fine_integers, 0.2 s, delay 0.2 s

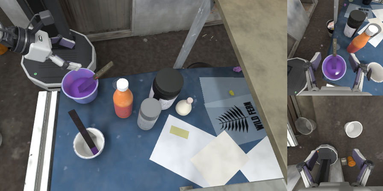R 679 -249 279, 0 0 -100, 0 -100 0, 96. L 568 340 254, -18 70 -69, 97 26 1, 80. Camera 926 480 718, -40 13 -91, 10 99 9
67929,-24868,27919,31407,-16,-34,9600,56801,33951,25398,-14748,-19250,-6400,8001

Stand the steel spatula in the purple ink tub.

67961,-24856,27902,31407,-16,-17,9600,56845,33897,25605,-14707,-19227,-6396,8003
